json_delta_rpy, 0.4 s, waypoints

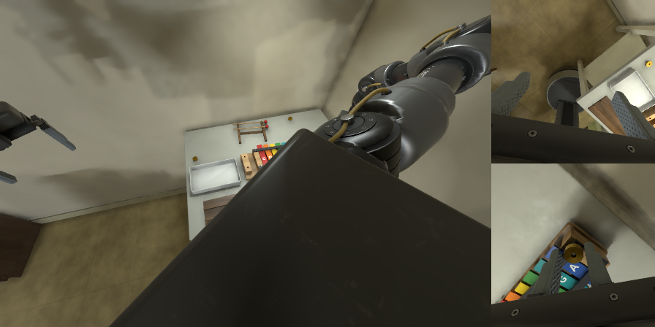R 107 -779 82, 0 0 -100, -96 -27 0, 31. L 589 101 373, 0 0 -100, 0 -100 0, 110. Base. Head -49 57. Camera 96 -53 687, 36 -41 -84, -75 -66 0

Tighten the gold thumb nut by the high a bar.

{"right": {"position": {"x": -0.4, "y": -0.3, "z": 0.5}, "rotation": {"roll": 0.1, "pitch": 0.0, "yaw": 49.0}}, "left": {"position": {"x": 0.1, "y": 0.0, "z": -0.1}}, "base": {"forward": -0.1, "left": 0.0, "turn_left": 0.0}, "head": {"pan": 0.1, "tilt": 0.0}}
